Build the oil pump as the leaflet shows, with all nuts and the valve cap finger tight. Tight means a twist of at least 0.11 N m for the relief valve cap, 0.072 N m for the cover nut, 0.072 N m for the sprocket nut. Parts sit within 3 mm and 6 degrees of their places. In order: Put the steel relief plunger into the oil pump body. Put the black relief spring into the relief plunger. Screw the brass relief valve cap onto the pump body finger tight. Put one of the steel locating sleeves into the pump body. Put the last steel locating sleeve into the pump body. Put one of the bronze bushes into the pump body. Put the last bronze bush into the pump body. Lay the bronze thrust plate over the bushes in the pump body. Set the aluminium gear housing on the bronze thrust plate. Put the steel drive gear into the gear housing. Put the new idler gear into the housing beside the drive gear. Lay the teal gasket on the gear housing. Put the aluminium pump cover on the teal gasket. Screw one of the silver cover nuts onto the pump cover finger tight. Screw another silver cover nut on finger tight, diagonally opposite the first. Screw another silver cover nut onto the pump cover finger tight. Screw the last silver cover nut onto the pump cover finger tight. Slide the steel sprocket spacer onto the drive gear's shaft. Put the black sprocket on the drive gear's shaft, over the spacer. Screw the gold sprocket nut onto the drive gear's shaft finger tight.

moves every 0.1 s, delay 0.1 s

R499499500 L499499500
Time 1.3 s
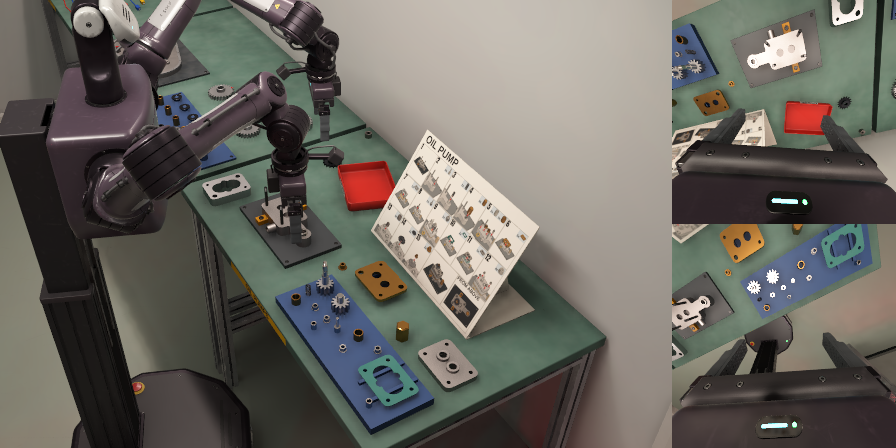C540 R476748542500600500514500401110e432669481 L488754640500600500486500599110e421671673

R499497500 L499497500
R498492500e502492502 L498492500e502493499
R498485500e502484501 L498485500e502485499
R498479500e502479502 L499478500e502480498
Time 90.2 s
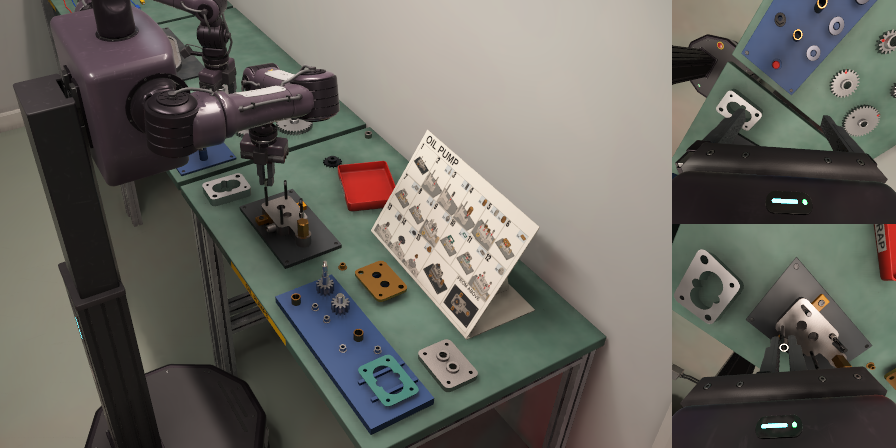C540 R453797642500600500598500479011e486700582 L418780704500600500542500591110e349686712

hold
hold
R500500497
hold
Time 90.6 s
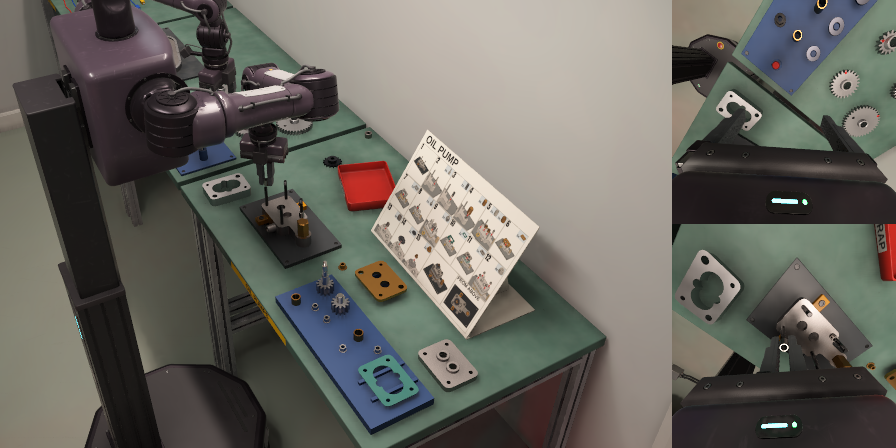C540 R453797642500600500598500479011e486700582 L418780704500600500542500591110e349686712

R500499497
hold
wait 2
R499500499
R497501499
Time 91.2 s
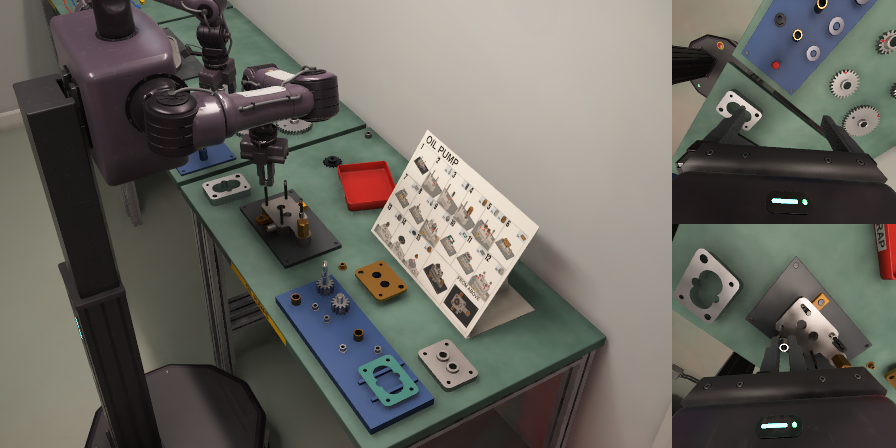C540 R453797641500600500598500479011e486700582 L418780704500600500542500591110e349686712

R496502499
R498503499
R500504499
R500505499
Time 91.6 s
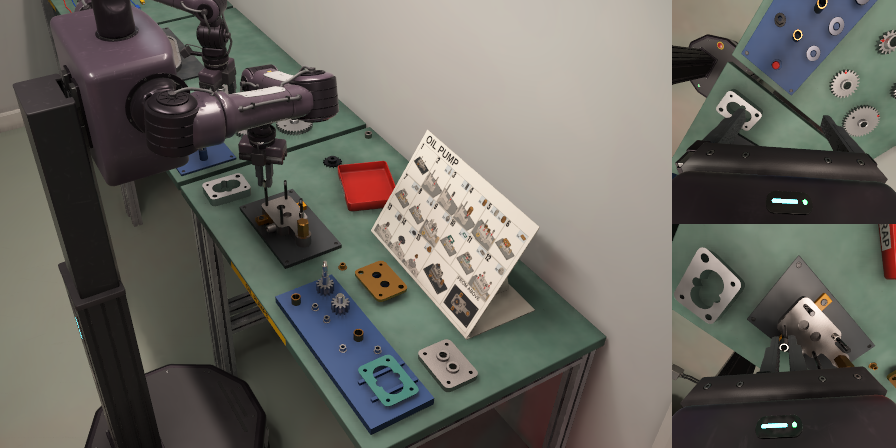C540 R452799642500600500598500479011e485701583 L418780704500600500542500591110e349686712

R500505498
R500505498
R500505498
R499505498
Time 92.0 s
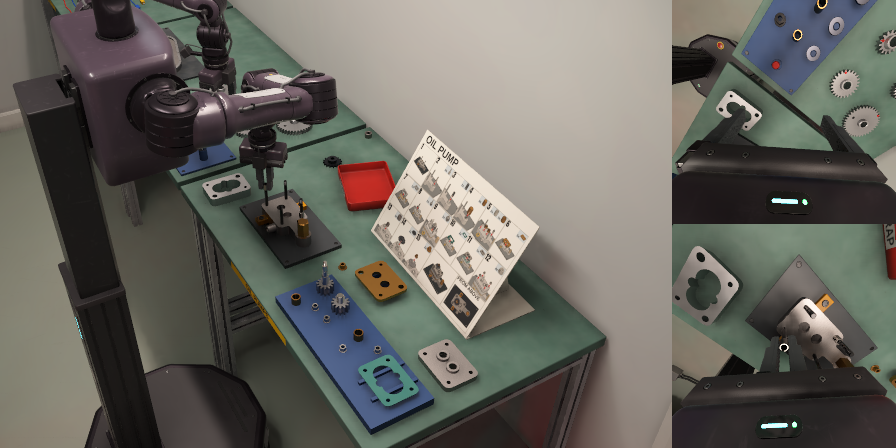C540 R452801642500600500598500479011e485702583 L418780704500600500542500591110e349686712

R499505499
R500505499
R500505499
R499504498
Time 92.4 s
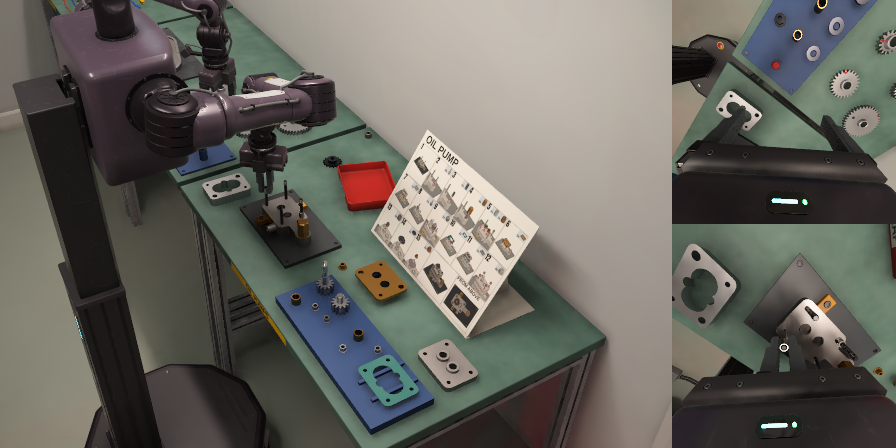C540 R452804642500600500598500479011e485704583 L418780704500600500542500591110e349686712

R499504498
R500505499
R500505499
R499505498
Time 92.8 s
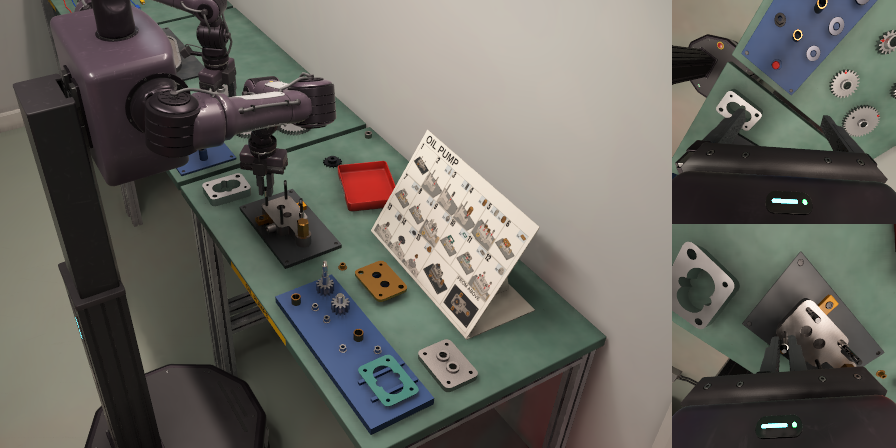C540 R452806642500600500598500479011e484705583 L418780704500600500542500591110e349686712

R499505498
R500505499
R500505499
R499505498
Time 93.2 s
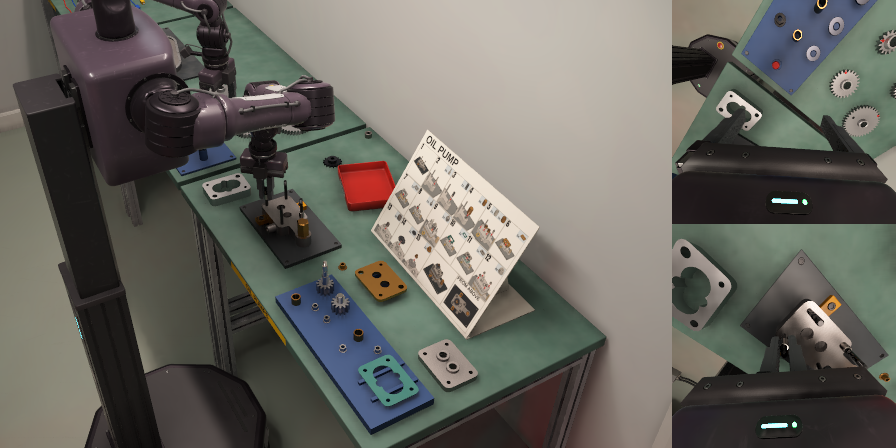C540 R452809642500600500598500479011e484706583 L418780704500600500542500591110e349686712

R499505498
R500505498
R500505498
R500504498
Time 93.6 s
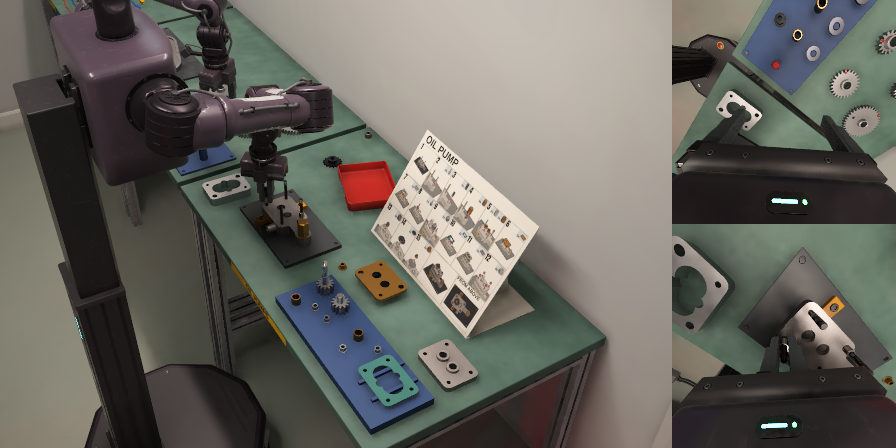C540 R452811642500600500598500479011e483708584 L418780704500600500542500591110e349686712

R499504498
R500505499
R500505498
hold
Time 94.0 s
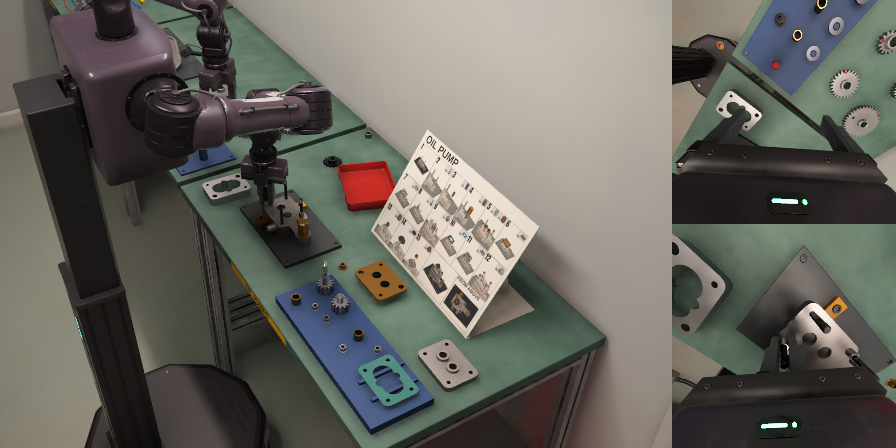C540 R452814642500600500598500479011e483709584 L418780704500600500542500591110e349686712

hold
R499501498499499500510
R499501498499499500509
R499501498500500500500
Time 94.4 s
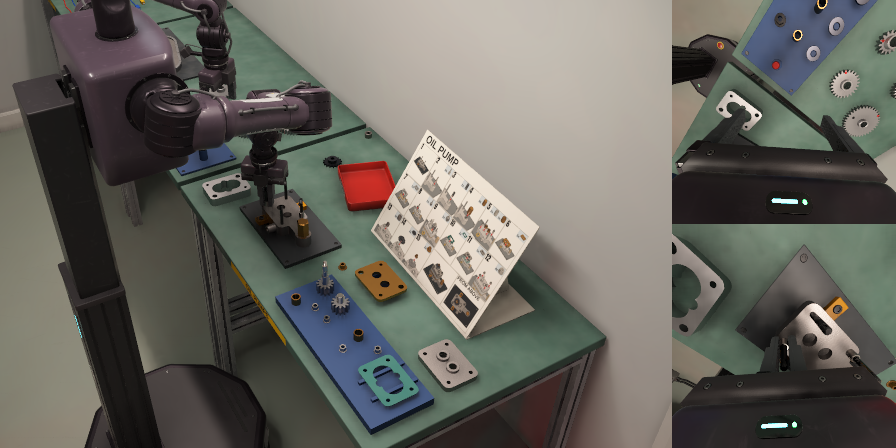C540 R452814642500600500598500479011e482709584 L418780704500600500542500591110e349686712

hold
R500501499
hold
R499498499
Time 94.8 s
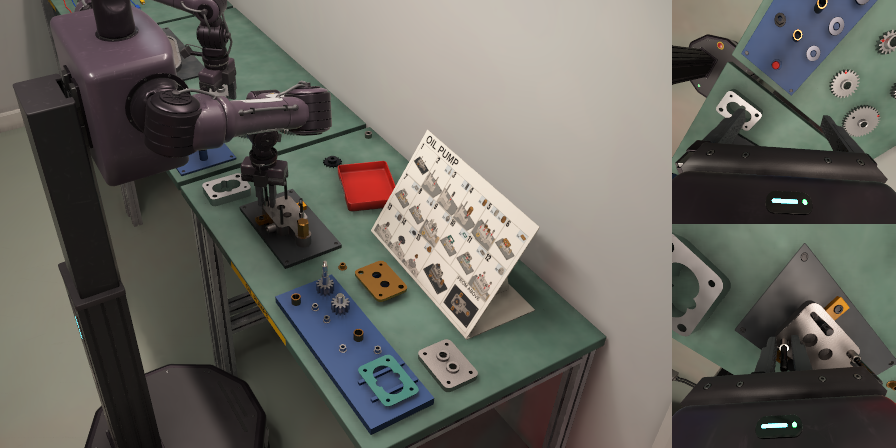C540 R452814641500600499598500479020e482710584 L418780704500600500542500591110e349686712

R499492499e500494502
R500484499e502489501
R500474498e505486498
R500466496e507483496
